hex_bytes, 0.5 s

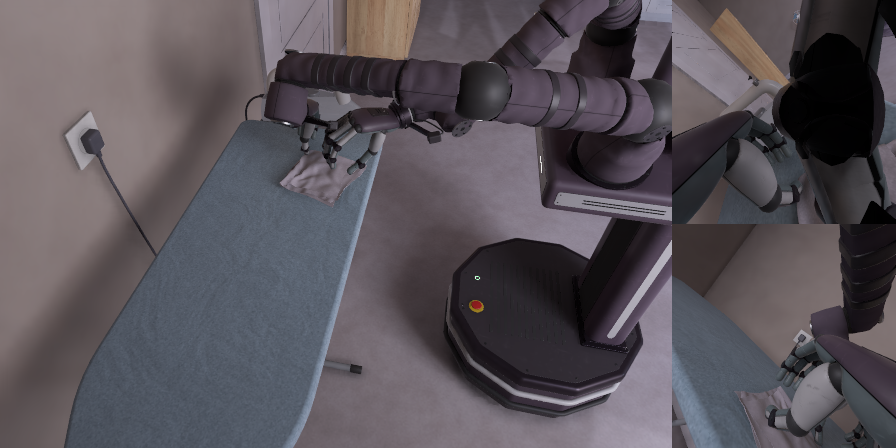R 9 676 853, -56 80 -20, -76 -60 -27, 36, tips 15 16 139, 21 67 140, 4 67 141, -13 67 136, -28 71 121. L -71 722 1001, -2 98 22, -19 21 -96, 35, tips 15 -17 139, 20 -67 141, 4 -68 141, -13 -68 136, -27 -71 120. Camera 1622, -1 71 71, 100 1 0

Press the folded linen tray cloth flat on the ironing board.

8998B094E800800800AEC80080080080080080080080080080A80C7FE800800800800801800800800800AFB80D80780A800800800800800800800800800800800800
